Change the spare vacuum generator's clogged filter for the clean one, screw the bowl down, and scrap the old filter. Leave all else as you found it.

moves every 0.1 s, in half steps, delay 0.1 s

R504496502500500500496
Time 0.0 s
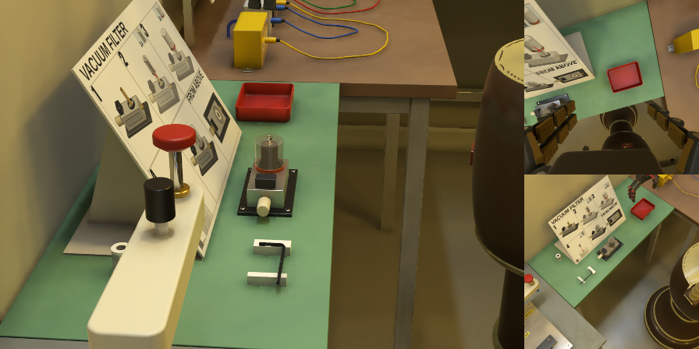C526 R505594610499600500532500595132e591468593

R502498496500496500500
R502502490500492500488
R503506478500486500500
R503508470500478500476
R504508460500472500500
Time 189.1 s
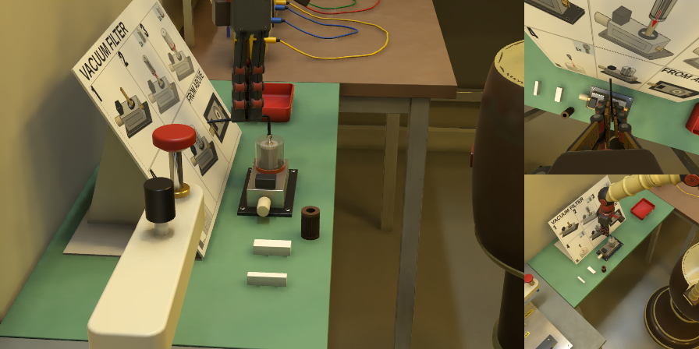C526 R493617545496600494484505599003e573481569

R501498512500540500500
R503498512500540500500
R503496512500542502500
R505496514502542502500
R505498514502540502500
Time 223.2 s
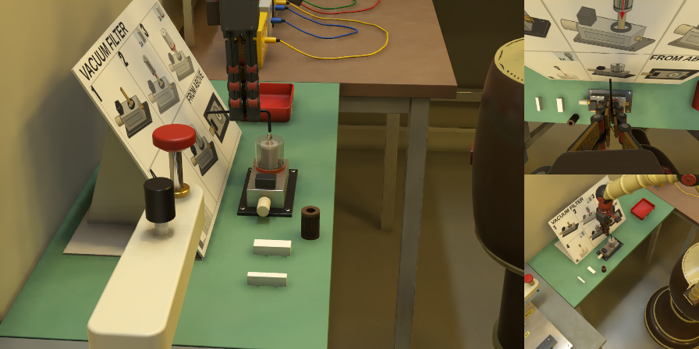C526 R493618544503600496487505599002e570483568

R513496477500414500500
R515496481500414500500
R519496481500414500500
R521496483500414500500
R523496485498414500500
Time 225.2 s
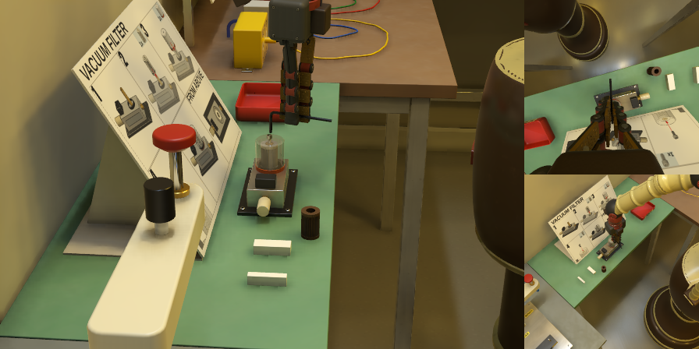C526 R510618544500600505473505404002e582477566

R502496504500492500500
hold
R502496500
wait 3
R500498500
hold
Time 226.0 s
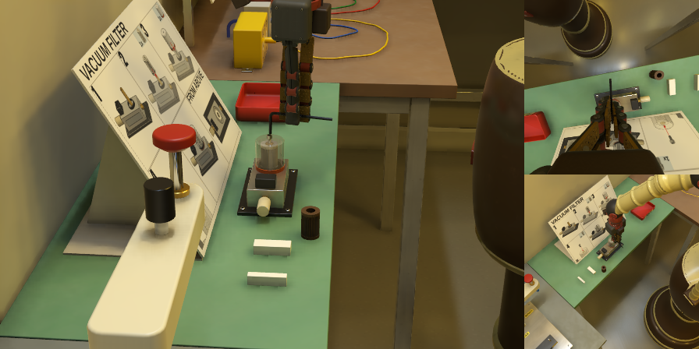C526 R509618544500600505477505403002e582477567

R500498498
R502498500
hold
hold
hold
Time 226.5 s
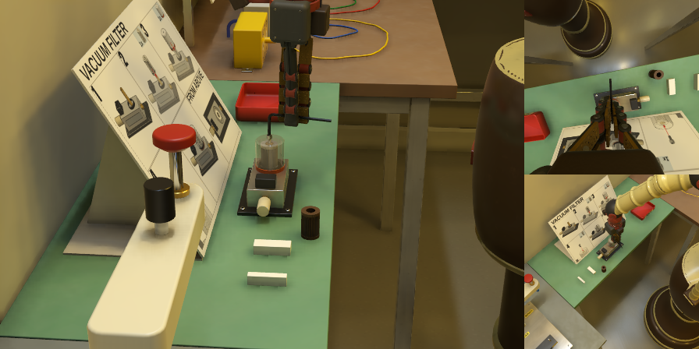C526 R509619543500600505477505403002e582477566

hold
hold
hold
R504498500
hold
hold
R502500502
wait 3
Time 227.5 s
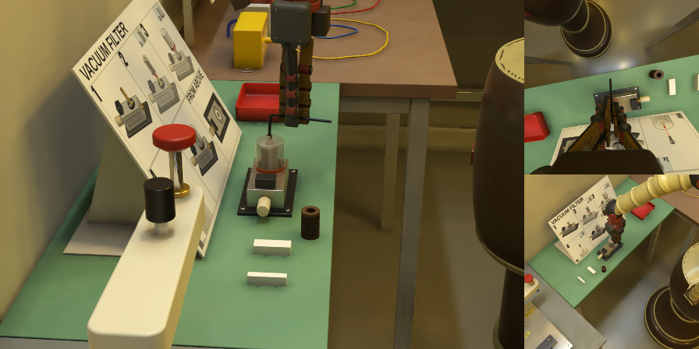C526 R509619543499600505477505403002e582478566

hold
hold
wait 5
R502496500500506500500
R502496498500512500500
R500496496500518500500
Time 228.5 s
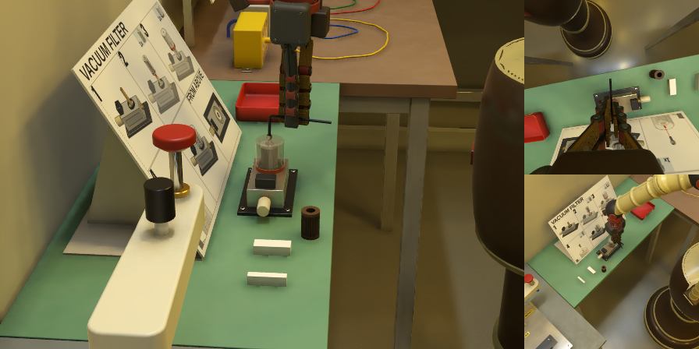C526 R509619543500600505474505404002e581478566

R500498494500524500500
R498498492500532500500
R498496492500538502500
R496496490498540502500
R494496490498540500500
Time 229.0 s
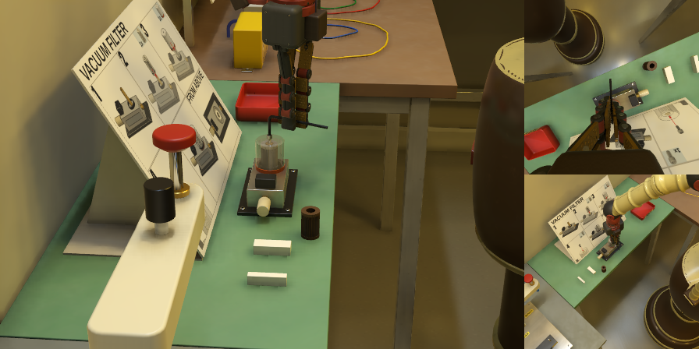C526 R508620541501600505451505413002e580479565

R494496492500540500500
R492496492500540500500
R494496492500540502500
R492496494500542502500
R492496494500540502500
